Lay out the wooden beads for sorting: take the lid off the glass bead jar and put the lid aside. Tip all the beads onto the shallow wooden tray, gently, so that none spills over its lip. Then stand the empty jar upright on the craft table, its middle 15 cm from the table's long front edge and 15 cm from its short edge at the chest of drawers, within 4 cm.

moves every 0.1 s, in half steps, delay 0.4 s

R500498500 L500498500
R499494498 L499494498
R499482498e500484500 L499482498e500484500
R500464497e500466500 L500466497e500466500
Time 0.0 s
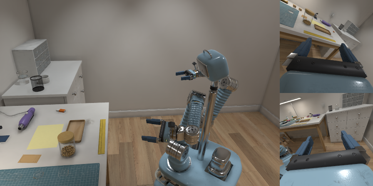C527 R582661648404507474474500597094e661649586 L509661464404507526523466591094e588648524

R502450499e500454500 L502452499e500454500
R500442500e500454500 L500444500e501454502
R500444500e500456500 L500444500e501456502
R499450498e500456500 L499452498e500456500
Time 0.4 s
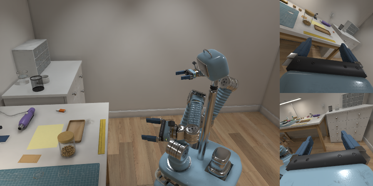C527 R582658648404507474474500597094e661649586 L509659464404507526523466591094e587648524

R499454498e500456500 L499454498e500456500
R499452498e500456500 L499454498e500456500
R500458500e500458500 L502458499e500458500
R502458499e500458500 L502458499e500458500
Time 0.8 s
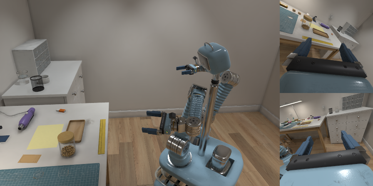C527 R582648648404507474474500597094e661639586 L509648464404507526523466591094e588638525

R502458499e500458500 L500458500e500458500
R499462498e500458500 L499464498e500458500
R499476498e500466500 L499478498e499466498
hold
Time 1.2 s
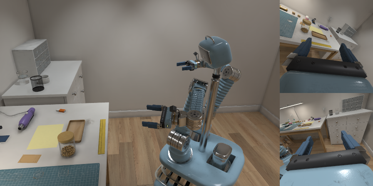C527 R582639648404507474474500597094e661630586 L509639464404507526523466591094e588629525

hold
hold
hold
hold
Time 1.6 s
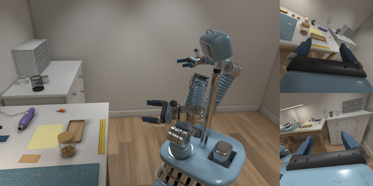C527 R582633647404507474474500597094e661622586 L509633464404507526523466591094e587621524

L492502496
L481506496497498500500
L463514490496496498500
L444522487492496496500
L425532482490494495500
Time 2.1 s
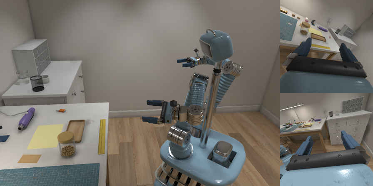C527 R582633648404507474474500597094e661622586 L509633464404507526523466591094e587621524

L412538480489492496500
L404542476486490496500e457486468
L401542476486490496500e452486465
L401542476486490496500
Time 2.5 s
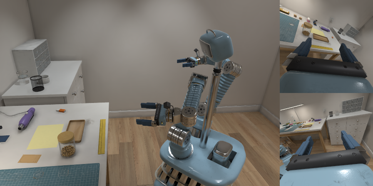C527 R582633648404507474474500597094e661622586 L500637462403510524520470593094e585619522

L403542478488490495500
L401542476486490496500
L401540476486490496500
L401542476486490496500
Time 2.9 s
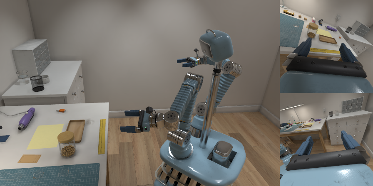C527 R582633647404507474474500597094e661622586 L480646458403514517514478597094e577617515

L404540476488490495500
L404540476486490496500
L407538477486492496500
L418534480489492496500
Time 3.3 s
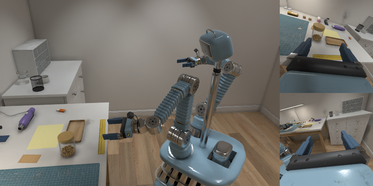C527 R582633647404507474474500597094e661622586 L459655453402519510507487599094e567615505

L433526483490492498500
L456516488
L475508492496496498500
L489502496
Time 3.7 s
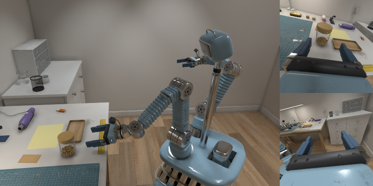C527 R582633647404507474474500597094e661622586 L440664448403523502502496600094e556616493

hold
hold
hold
hold
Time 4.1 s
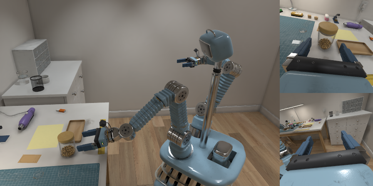C527 R582633647404507474474500597094e661622586 L431668446403525498498500600094e549618486

hold
L502494499
L502492499
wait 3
L494500500
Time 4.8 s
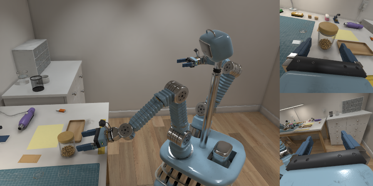C527 R582633647404507474474500597094e661622586 L431668446403525498498500600094e549618486

L486506499
L469514500
L455518499
L442520499
L438522501
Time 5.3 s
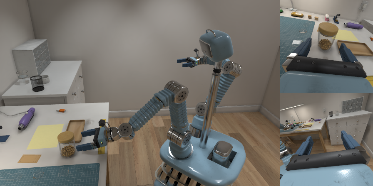C527 R582633647404507474474500597094e661622586 L430668446403525498498500600094e548618486

L440518501
L446514498
L457508499
L470504499
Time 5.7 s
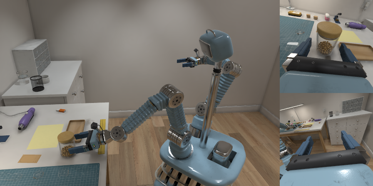C527 R582633647404507474474500597094e661622586 L420672446403525498498500600094e542621480

L482500500
L489498499
hold
hold
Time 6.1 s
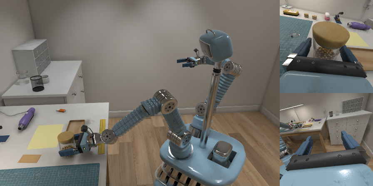C527 R582633647404507474474500597094e661622586 L410676446403525498498500600094e534626474

hold
L501496502500500500460
L501496502500500500460
L503496500501500502460
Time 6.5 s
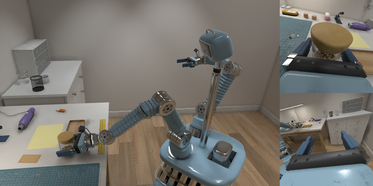C527 R582633647404507474474500597094e661622586 L407676446403525498498500600094e532627473

L502496499500500503490
L502496499500500500490
L502496499500500500490
hold
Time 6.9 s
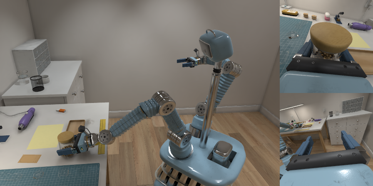C527 R582633647404507474474500597094e661622586 L407676446403525498498500600079e532627473

hold
hold
hold
L503486500
